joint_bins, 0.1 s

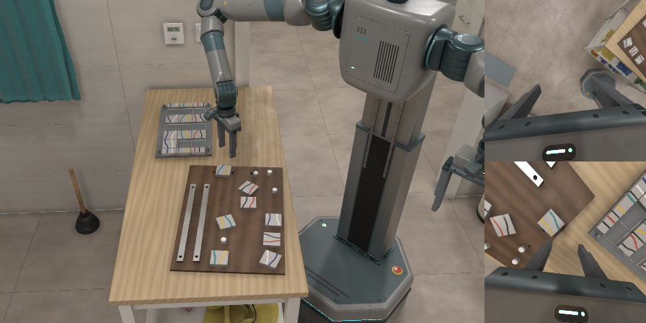R joints 56 75 -100 124 -124 62 -108, 361 -418 71, 0 0 -100, -24 -97 0, 66. L joints 86 67 -61 100 93 -115 33, 539 487 477, 0 0 -100, 0 -100 0, 128. Torso joints 895. Base. Camera 1397 626 1262, -56 -52 -65, -68 73 0

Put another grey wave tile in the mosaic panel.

129 115 130 128 128 136 129 132 128 128 128 128 128 128 128 255 128 128 128 128
